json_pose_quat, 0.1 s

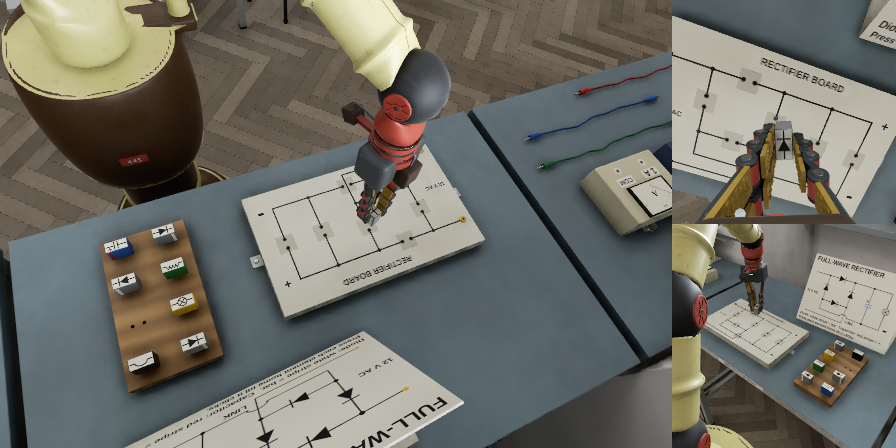R 588 406 125, -1 -1 -100, 40 -91 1, 19. Camera 883 170 743, -40 24 -88, 35 93 9
{"arm": {"position": [0.588, 0.406, 0.125], "rotation": [0.004, 0.978, 0.206, -0.004], "gripper": 0.019}}

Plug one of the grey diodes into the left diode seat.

{"arm": {"position": [0.582, 0.462, 0.124], "rotation": [0.002, 0.992, 0.125, -0.001], "gripper": 0.000}}
